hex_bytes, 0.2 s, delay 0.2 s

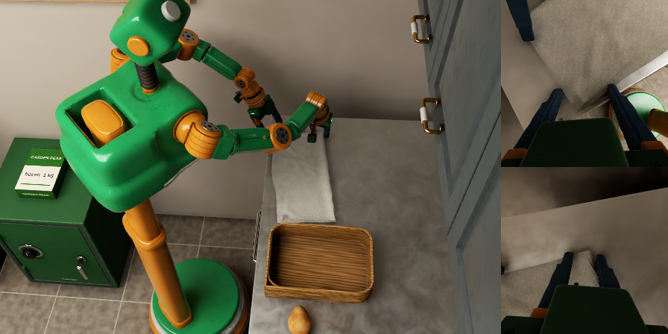R 147 1379 1187, 12 94 32, 93 1 -37, 32. L 6 1380 1182, 40 88 -25, -53 0 -85, 64. Camera 1394, -4 79 61, 100 6 0

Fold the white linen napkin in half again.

7FE7E17FC8017F57FDCB680C7F68027FF7F67FE64F
